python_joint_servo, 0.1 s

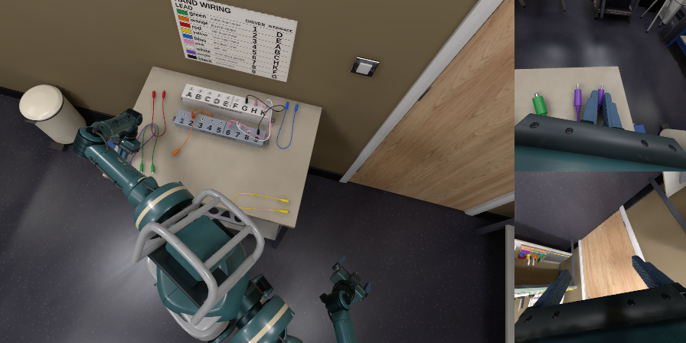R joints 80 88 -110 136 -160 49 -103, 410 -329 99, 71 0 -71, 0 100 0, 110. L joints 66 101 -116 78 97 -88 -12, 37 629 17, -68 -18 -71, -25 97 0, 10. Torso joints 391. Base. Camera 63 -134 1344, 26 24 -93, 74 -68 3
right.servo_j([1.393, 1.543, -1.913, 2.378, -2.789, 0.860, -1.799])
right.gripper.move(0.110)
left.servo_j([1.161, 1.763, -2.019, 1.366, 1.689, -1.532, -0.207])
left.gripper.move(0.010)
torso.move(0.391)
base.move(0.000, 0.000, 0.000)

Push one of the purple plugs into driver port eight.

right.servo_j([1.393, 1.545, -1.914, 2.378, -2.791, 0.858, -1.799])
left.servo_j([1.168, 1.808, -1.963, 1.401, 1.658, -1.581, -0.205])
left.gripper.move(0.000)
